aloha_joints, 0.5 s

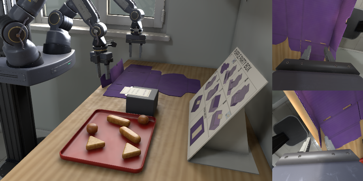R joints -54 54 -40 111 23 29 119, 421 -45 53, 10 0 -99, 91 -40 9, 48. L joints -6 39 -9 90 -15 51 105, 518 222 108, 1 -4 -100, -99 -12 -1, 45. Torso joints 559. Base. Camera 817 -1092 437, -19 90 -38, 97 23 5
[-0.100, 0.679, -0.162, 1.577, -0.270, 0.887, 1.833, 0.41, -0.949, 0.942, -0.693, 1.933, 0.394, 0.499, 2.083, 0.43, 0.559, 0.000, 0.000, 0.000]

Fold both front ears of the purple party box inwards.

[-0.125, 0.445, -0.356, 1.998, -0.320, 0.601, 2.131, 0.44, -0.941, 0.932, -0.716, 1.966, 0.444, 0.497, 2.148, 0.40, 0.559, 0.000, 0.000, 0.000]
